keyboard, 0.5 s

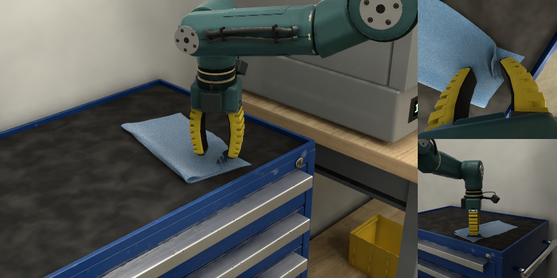R 5 516 977, 0 100 1, 97 0 -24, 39. Camera 1498, -1 45 89, 100 2 0

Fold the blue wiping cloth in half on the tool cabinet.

> a30 r25 w9 k2 l6 x24
